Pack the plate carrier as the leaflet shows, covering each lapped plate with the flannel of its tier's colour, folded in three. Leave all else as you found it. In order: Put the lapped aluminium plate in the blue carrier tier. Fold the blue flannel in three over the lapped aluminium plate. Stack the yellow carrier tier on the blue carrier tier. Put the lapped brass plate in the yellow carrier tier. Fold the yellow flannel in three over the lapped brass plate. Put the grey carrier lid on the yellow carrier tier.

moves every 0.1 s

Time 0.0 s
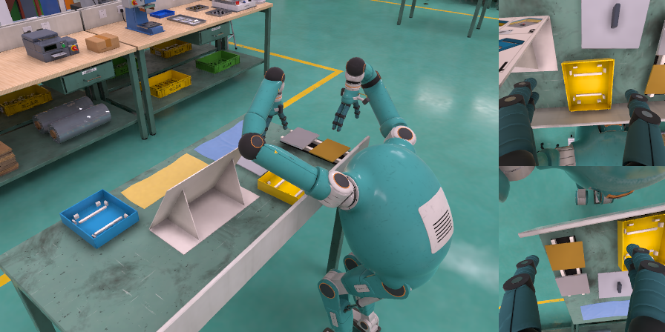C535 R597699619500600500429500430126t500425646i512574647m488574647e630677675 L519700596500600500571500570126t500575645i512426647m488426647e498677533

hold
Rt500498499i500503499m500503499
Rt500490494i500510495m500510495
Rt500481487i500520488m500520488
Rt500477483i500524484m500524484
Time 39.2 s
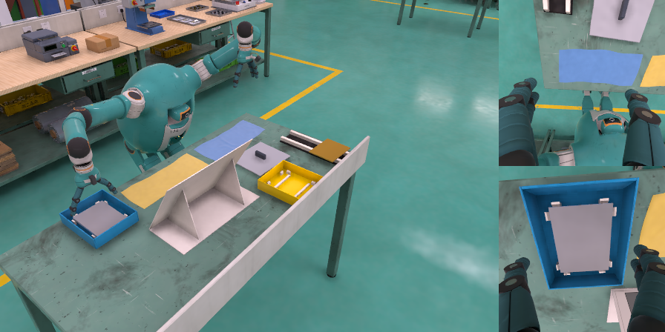C535 R354735532499600502562499578126t500415640i512581642m488581642e328688600 L490688701500600500439500421126t500575645i512426647m488426647e497660768

R501485500
R501493499
hold
hold
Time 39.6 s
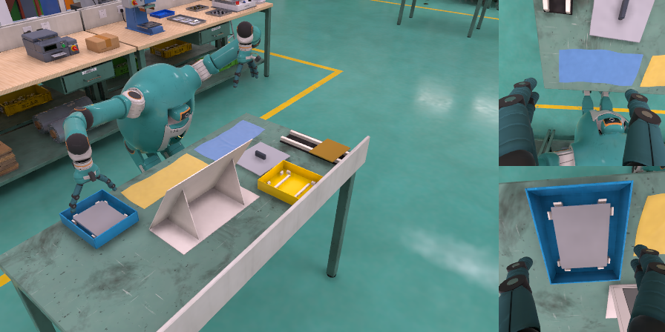C535 R355732531499600502562499578126t500418641i512581642m488581643e330688599 L490688701500600500439500421126t500575645i512426647m488426647e497660768

hold
Lt500502499i500498499m500498499
Lt500509495i500491496m500491496
Lt500518488i500481489m500481489
Lt500523483i500476485m500476485
Lt500519485i500480486m500480486
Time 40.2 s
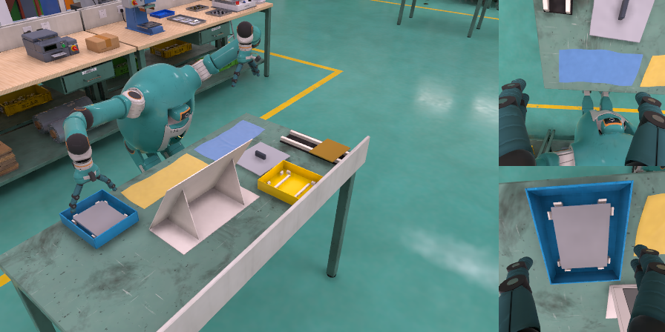C535 R355732531499600502562499578126t500418641i512581642m488581643e330688599 L490688701500600500439500421126t500591635i512410638m488410638e497660768

Lt500511490
hold
hold
hold
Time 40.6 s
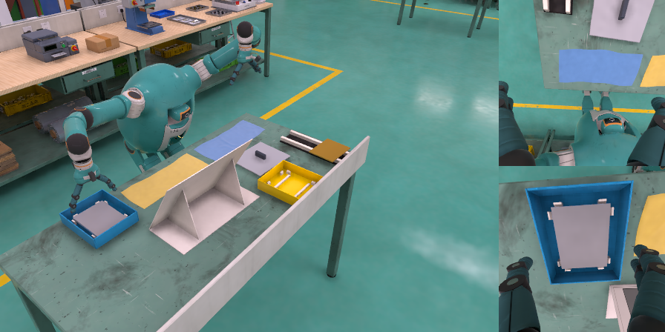C535 R355732531499600502562499578126t500418641i512581642m488581643e330688599 L490688701500600500439500421126t500602626i512398629m488398629e497660768

R500497500 L500497501
R499490500e500495500 L499490501e504501496
R500481500500499499500e499489500 L498481501499500499500e505497494
R499475501e499483500 L499475501e500485497
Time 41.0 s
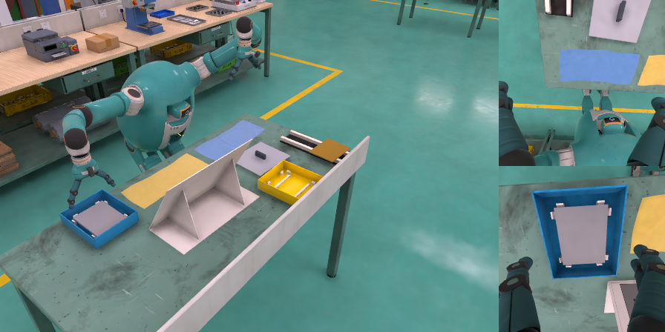C535 R354726531500600502562498579126t500418641i512581642m488581643e330685599 L490682701501600499439499421126t500602626i512398629m488398629e498660767

R500471501499500499500e502481500 L499471502500500499500e495477499
R500471500e503483500 L498472502500500499500e493476499
R500475500e505484500 L498475501e493477501
R499477500500500500500e505483501 L499476500e492476502
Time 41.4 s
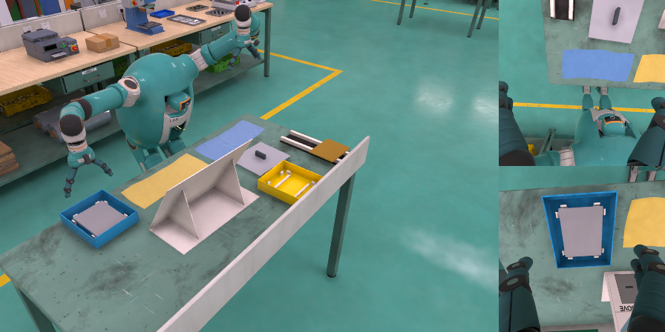C535 R354714532501600501562499578126t500418641i512581642m488581643e331678599 L489669702502600498439500421126t500602626i512398629m488398629e496650767

R499478500e506482502 L500478500e491477502
R500481500e508483502 L500480500e491479503
R501485500e510487502 L500486500500500500500e492485501
R501487500e513487503 L501488499e492487501
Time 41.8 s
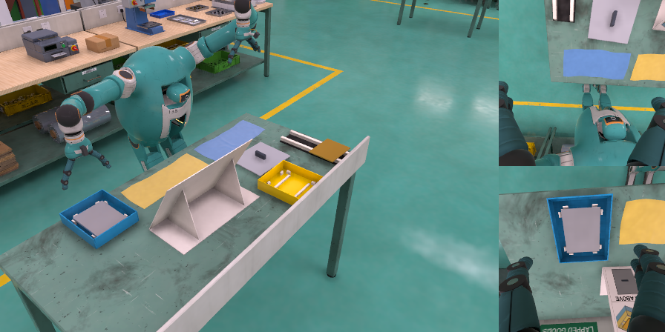C535 R354706532501600501562499578126t500418641i512581642m488581643e334671600 L489661702502600498439500421126t500602626i512398629m488398629e492641767

R500491499501500501500e521483505 L503491498500500501500e488485501
R501499499501500502500e527484505 L504498497501500501500e489489500
R503506500501500503500e520494502 L505507497502500502500
Re507501499 L503506498501500501500
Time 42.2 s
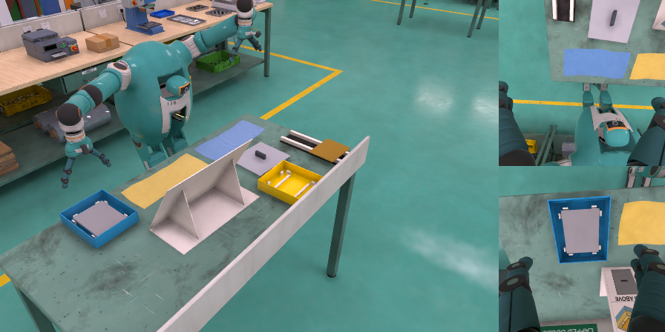C535 R354706532499600503562499578126t500418641i512581642m488581643e343665602 L491662701499600500439500421126t500602626i512398629m488398629e488637767

hold
hold
hold
B499501498
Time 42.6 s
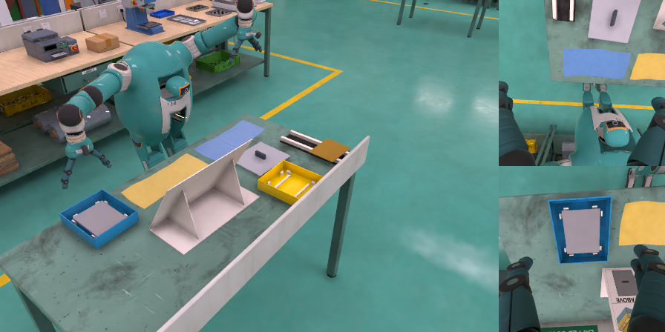C535 R354706532499600502562499578126t500418641i512581642m488581643e343666602 L490661701500600500439500421126t500602626i512398629m488398629e489637767

B498505492
B496512483
B494518474
B493523466
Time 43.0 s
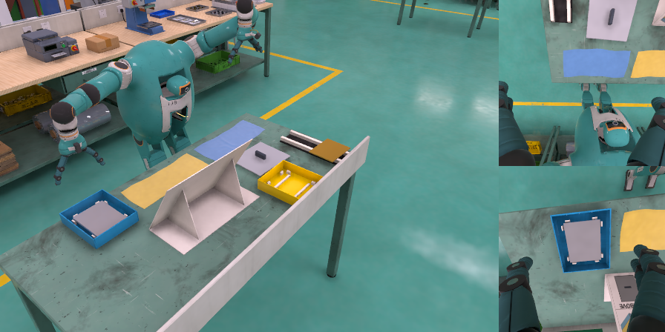C535 R345706539499600502567499575126t500418641i512581642m488581643e339666608 L490661700500600500435500424126t500602626i512398629m488398629e491637766

B492528459
B490532453
B489534450
R500498501 B489535448
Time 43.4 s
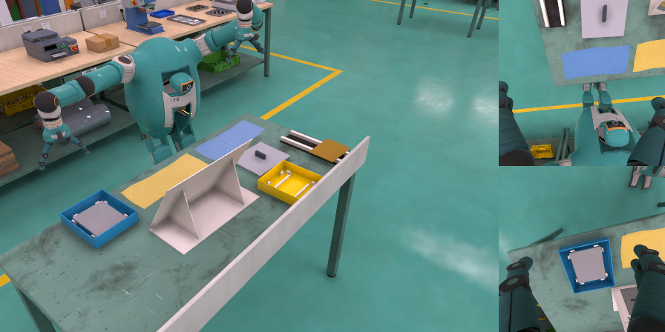C535 R323706558499600502576499565126t500418641i512581642m488581643e327666626 L490661697500600500425500434126t500602626i512398629m488398629e500637763

B489537446
B490536448
B490534450
B491531455
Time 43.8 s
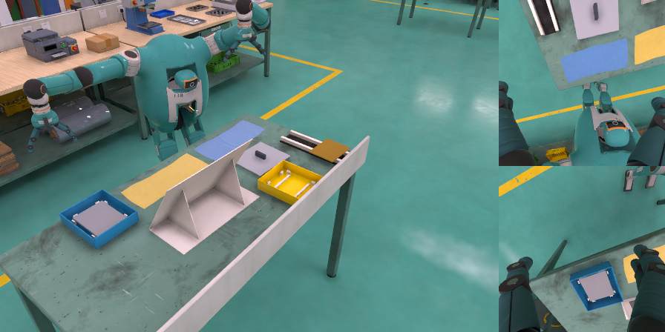C535 R303705583500600502585499552126t500418641i512581642m488581643e318666650 L490661695500600500415500447126t500602626i512398629m488398629e509637758

B491527460
B493523466
B494517474
B496511483
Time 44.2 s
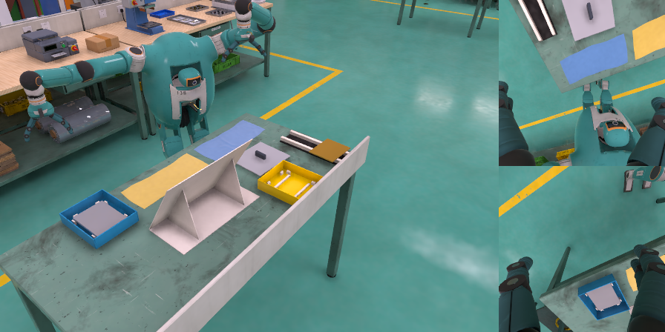C535 R293705600500600502590499544126t500418641i512581642m488581643e313666667 L489661694500600500411500455126t500602626i512398629m488398629e515637754

hold
hold
hold
hold
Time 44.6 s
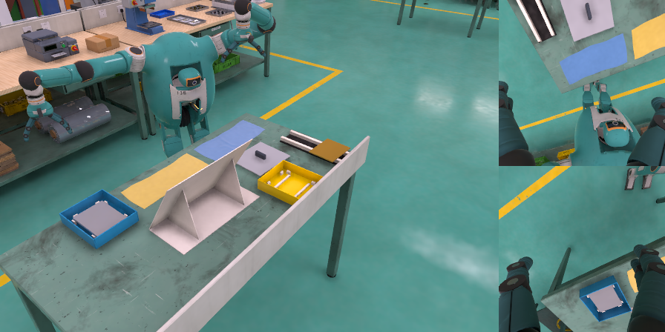C535 R292706600500600503590499543126t500418641i512581642m488581643e313666669 L488661693500600500411500455126t500602626i512398629m488398629e516637754

hold
R504501507t500501501i500498501m500497502 L502503495t500498502i500503501m500503501e498498499
R507503514500499500500t500510504i500490504m500488504 L502507489500499500500t500489509i500512507m500512507e496496497
R508504518t500511504i500489504m500487504 L501508486t500488510i500513508m500513508e494495496
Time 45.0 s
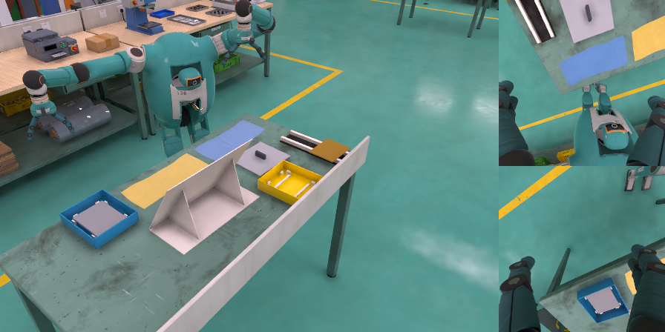C535 R294706604499600502590500544126t500423644i512576644m488575645e305670672 L489663690500600500411500455126t500596631i512405633m488405633e515636753

R512504522500498499500t500510503i500491503m500489502 L501509483500498500500t500488509i500513508m500513508e492495494
R518504529500498499500i500489501m500488500 L502513476500498500500t500489508i500511508m500511508e488494489
R523507535500497499500i500486500m500488500e464493535 L502518471500497500500t500490507i500512508m500512508e486497484
R528508539500497499500t500503500i500487500m500488500e468481537 L501519468499497500500t500491506i500511507m500511507e486502480
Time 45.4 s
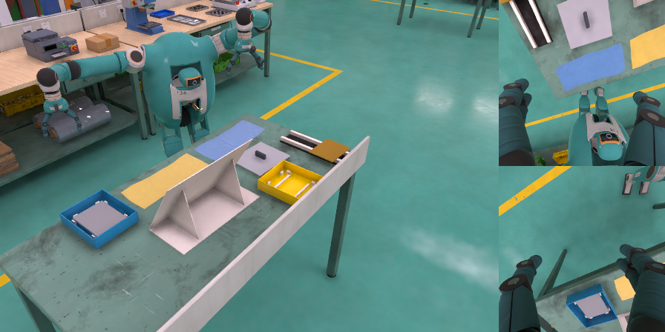C535 R302709617499600501588500547113t500430646i512561646m488559646e291671685 L490669680500600501413500451126t500583640i512419643m488419643e510635748

R532508542500497499500t500510500i500487500m500487500e474472535 L499519467499497499500t500491506i500513505m500513505
R536510541501496499500t500511500i500487500m500487500e486467529 L498523467500497499500t500491504i500512503m500512503
R538508539501496498500t500510499i500487500m500487500 L496522468499497500500t500491502i500510501m500510501
R540510537501497498500t500509499i500487500m500487500 L495525470500496500500t500492501i500513500m500513500
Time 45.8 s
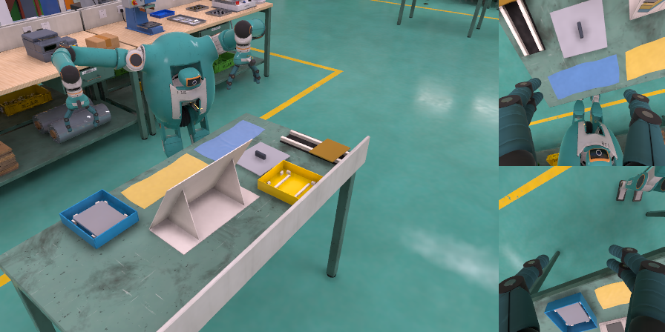C535 R318713634499600502586500552086t500442645i512546646m488544646e283658698 L489679666500600501415500447121t500572645i512434647m488434647e503639738

R541508536500497499500t500509500i500487500m500488500 L494521471499496499500t500495500i500512500m500512500
R541509535500496499500t500510500i500488500m500488500 L493521473499497499500t500492500i500512500m500512500
R542510534501496498500t500510500i500488500m500490500 L493523474500497500500t500490500i500512500m500512500
R543509530501497498500t500511500i500495500m500495500 L491522476500497500500t500490500i500512500m500512500
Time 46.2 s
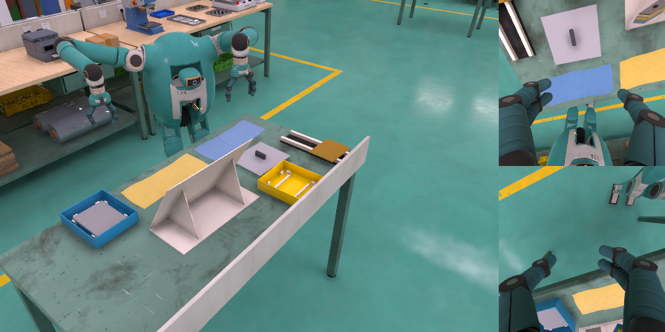C535 R335717649500600502583499556060t500454645i512532646m488531646e284650702 L486688654500600501418500443096t500561646i512449647m488449647e493645728

R544510527500497499500t500510500i500495500m500496500 L490523478499497500500t500491500i500512500m500512500
R545511526500496499500t500512500 L488522480499496499500t500491500i500512500m500512500
R547510524500496499500t500512500 L487522482500496499500t500491500i500512500m500512500
R549510523500496500500t500506499i500494499m500494499 L486523484500497500500t500490500i500512500m500512500
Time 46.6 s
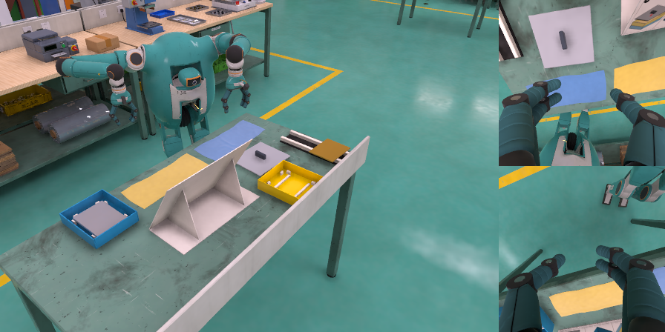C535 R355721660500600501580499560044t500468645i512529646m488528646e286669691 L480698646500600501421501439071t500551646i512463647m488463647e483652720

R550510521500496500500t500502500i500499500m500499500 L487525486500497500500t500490500i500511500m500511500
R551509519500496499500t500505499i500497499m500497499e537529464 L487524489500496500500t500490500i500505500m500505500
R551509518501497499500t500515497i500491498m500491498e541518466 L485523491499496500500t500490500i500504500m500504500
R551510515501497500500t500502500i500499500m500499500e545510468 L484524493499496500500t500488500
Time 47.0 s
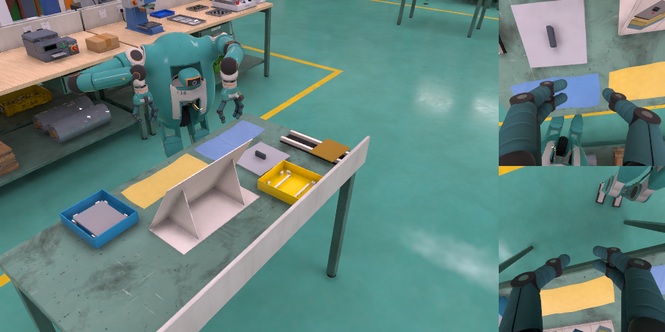C535 R377725668500600502576499565028t500477644i512522645m488522645e302683674 L474709642500600501424501435051t500538646i512471647m488471647e475658716

R551511511500496500500t500497501i500504501m500504501e547504472 L484524495500497499500t500496500i500501500m500501500
R552512509500496499500e548503476 L484525498500497499500t500493499i500507499m500507499
R551512508500496499500 L485527501500496500500t500496500i500501500m500501500
R552511506500496499500e551507484 L486526503500496501500t500492499i500505499m500505499
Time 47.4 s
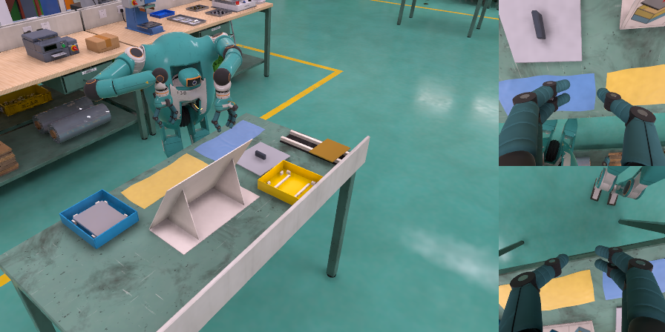C535 R399730672500600502572499569039t500471645i512528646m488527646e323686664 L467720641501600501428501431039t500531645i512474646m488474646e475663715

R552509503500496499500e550500487 L486524505500496500500t500498500i500497500m500497500
R553509500500496499500e551501491 L486525508500496500500t500499500
R553511498500496499500 L486528511500496500500
R550510496499496499500 L488525513500496500500
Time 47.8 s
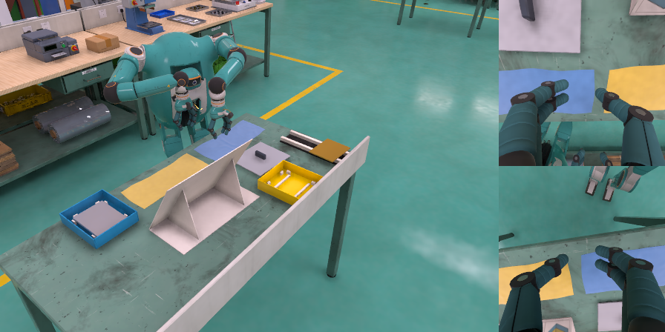C535 R422735671500600502568499573040t500471645i512528646m488528646e346687659 L461731645501600501432502426040t500529645i512472646m488472646e480666716

R545510495499496499500 L489524514500497500500
R536509495500497499500 L492520513500497501500
R526507495500498499500 L494514510500498501500
R515503496 L496508506
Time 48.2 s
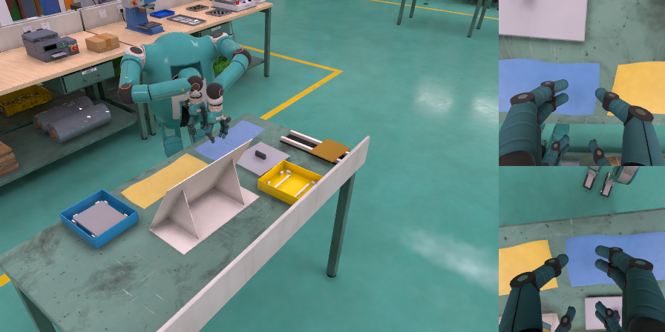C535 R436738669501600502565498576040t500471645i512528646m488528646e361689660 L458738650500600501435501424040t500529645i512472646m488472646e486669718

R506500498
hold
hold
hold
R499516498500499500500 L500515498500499500500
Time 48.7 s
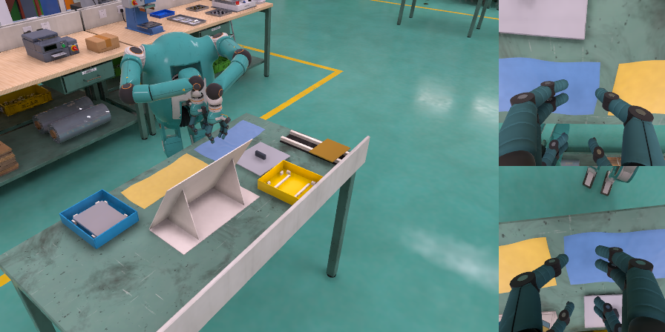C535 R437738669501600501565498576040t500471645i512528646m488528646e362689661 L458739650500600501435501424040t500529645i512472646m488472646e486669718

R499531496500498500500 L499530496
R499541496 L499540496500499500500
R500538496 L500538496
R499532498 L501532498500499500500
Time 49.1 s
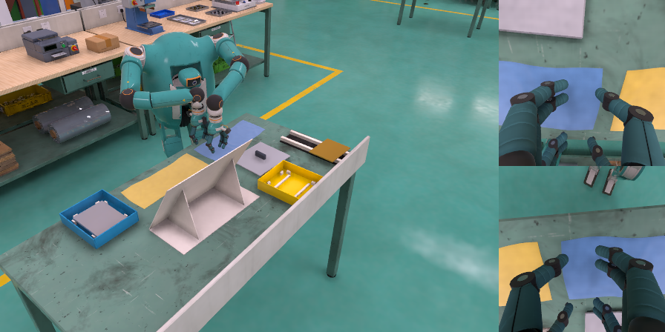C535 R436753667501600502564498577040t500471645i512528646m488528646e361697662 L458753649500600501436501423040t500529645i512472646m488472646e483678716

R499523499 L500524499
R500512499 L500512500
R500505500 L500505501
hold
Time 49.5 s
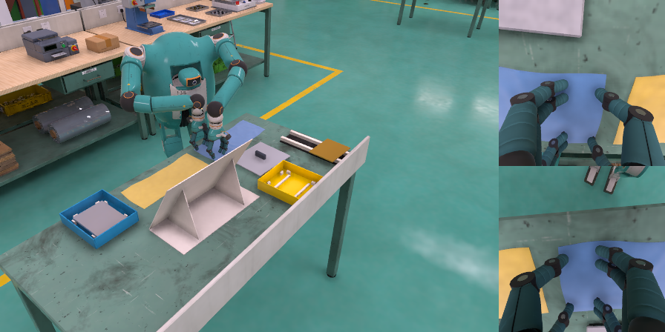C535 R436759667501600501564498577039t500471645i512528646m488528646e361700663 L458759648500600501436501423040t500528645i512472646m488472646e481682716

hold
Rt500504500i500496500m500495500 Lt500496500i500504500m500504500
hold
Ri500496500 Lm500504500
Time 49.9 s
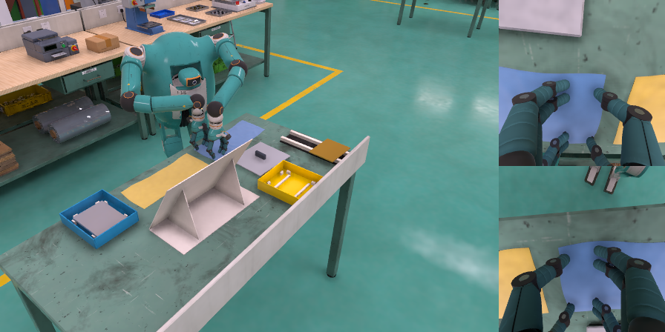C535 R436759667501600501564499577033t500474645i512525646m488524646e361700663 L458759648500600501436501423034t500526645i512475646m488475646e481682716

Rt500504500i500496500m500495500 Lt500496501i500504501m500504501
Ri500496500 Li500504501m500504501
Rt500503500i500496500m500495500 Lt500496500i500504500m500504500
Rt500503500i500496500m500495500 Lt500495500i500505500m500505500
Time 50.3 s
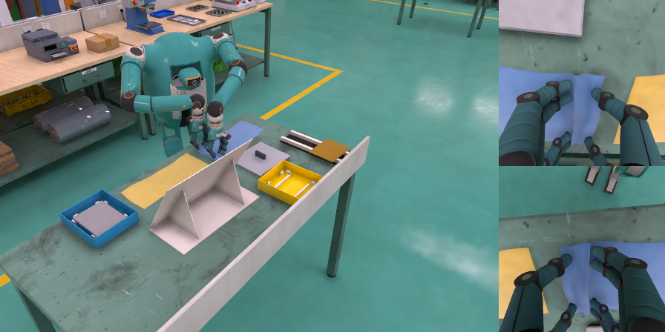C535 R436759667501600501564499577026t500477645i512520646m488519646e361700663 L458759648500600501436501423026t500522645i512479646m488479647e481682716

Rt500503501i500496501 Li500505500m500506500
Rt500503501i500496500m500495500 Lt500496500i500504500
Rt500503501i500496500m500495500 Lt500496500i500504500m500505500
Rt500504500i500495500m500495500 Li500504500m500505500
